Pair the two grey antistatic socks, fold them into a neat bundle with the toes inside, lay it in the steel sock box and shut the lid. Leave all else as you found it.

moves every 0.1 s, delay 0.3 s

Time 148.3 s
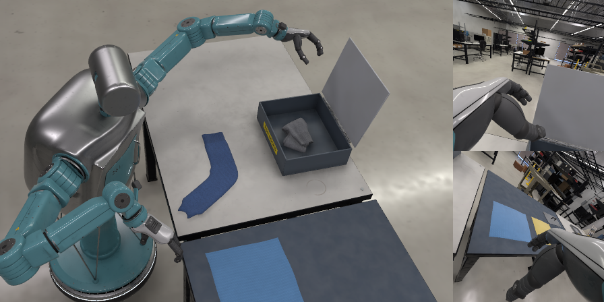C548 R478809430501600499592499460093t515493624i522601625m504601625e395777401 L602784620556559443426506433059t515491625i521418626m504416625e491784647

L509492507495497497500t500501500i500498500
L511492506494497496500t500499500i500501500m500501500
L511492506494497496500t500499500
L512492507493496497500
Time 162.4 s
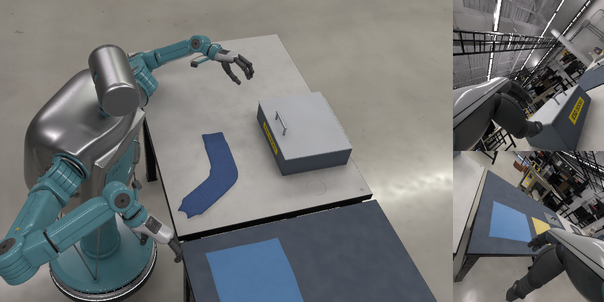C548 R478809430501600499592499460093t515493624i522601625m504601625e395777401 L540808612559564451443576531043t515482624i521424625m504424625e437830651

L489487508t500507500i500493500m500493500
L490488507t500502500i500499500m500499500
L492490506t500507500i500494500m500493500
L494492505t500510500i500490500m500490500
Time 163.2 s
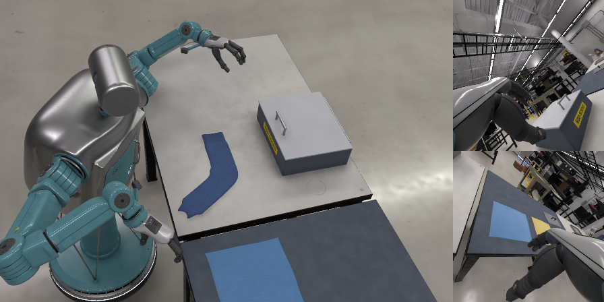C548 R478810430501600499592499460093t515493624i522601625m504601625e395777401 L530797619559564451443576531072t515496624i521410626m504410625e434829651

hold
hold
Le496494502
Le489484505
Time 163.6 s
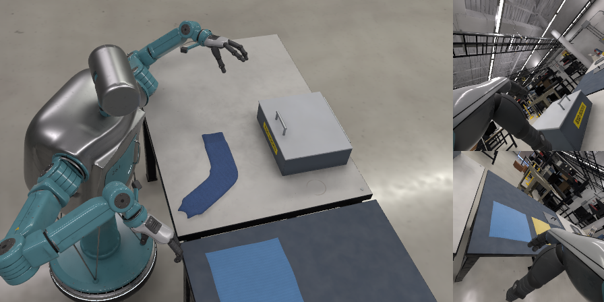C548 R478809430501600499592499460093t515493624i522601625m504601625e395777401 L530797619559564451443576531096t515512623i521395624m504395626e434829651

Le485478506
Le484475506
Le486476505
Le487476505
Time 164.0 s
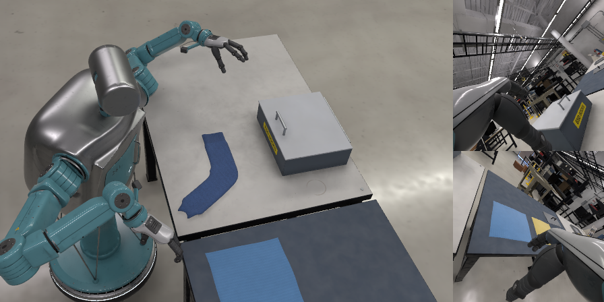C548 R478810430501600499592499460093t515493624i522601625m504601625e395777401 L530797619559565451443576531096t515513623i521396625m504394626e431826652

Le493483503
hold
hold
hold
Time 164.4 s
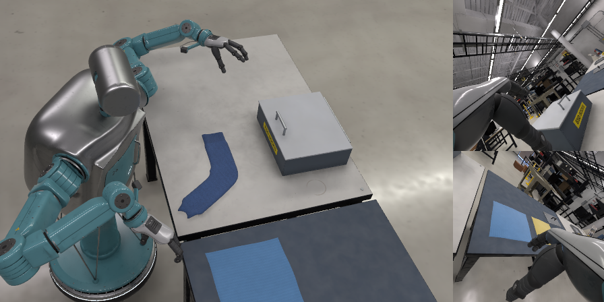C548 R478810430501600499592499460093t515493624i522601625m504601625e395777401 L530797619559565451443576531096t515513623i521396625m504394626e425816654

hold
hold
hold
hold
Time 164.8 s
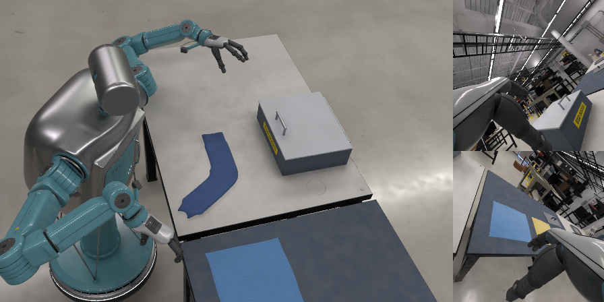C548 R478810430501600499592499460093t515493624i522601625m504601625e395776401 L530797619559565451443576531096t515513623i521396625m504394626e425815654

hold
hold
hold
hold
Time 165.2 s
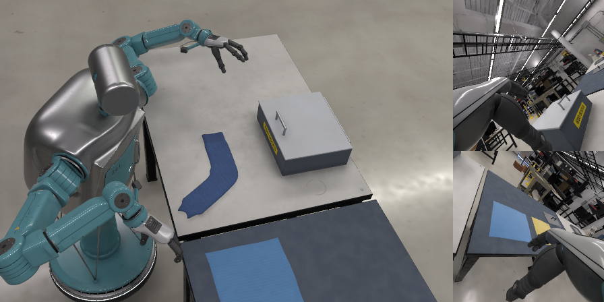C548 R478810430501600499592499460093t515493624i522601625m504601625e395776401 L530797619559564451443576531096t515513623i521396625m504394626e425815654

hold
hold
hold
hold
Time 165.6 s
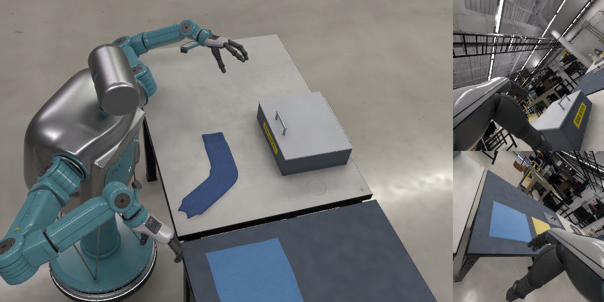C548 R478809430501600499592499460093t515493624i522601625m504601625e395776401 L530797619559564451443576531096t515513623i521396625m504394626e425815654

done
